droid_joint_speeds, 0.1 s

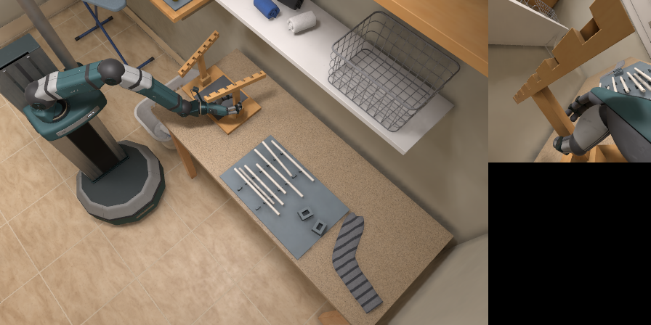R joints -53 65 83 -51 78, 503 640 142, 0 97 -22, 100 2 9, 42, tips 15 18 124, 22 75 125, 4 75 125. Torso joints 713. Base. Camera 1254 75 1531, -32 25 -91, 66 75 -3

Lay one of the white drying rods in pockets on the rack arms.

[0.07, -0.18, 0.42, -0.25, 0.00, 0.56, 0.000, 0.000, 0.000, 0.000, 0.000, 0.000, 0.000, 0.000, 0.000, 0.000, 0.000, 0.000, 0.00]
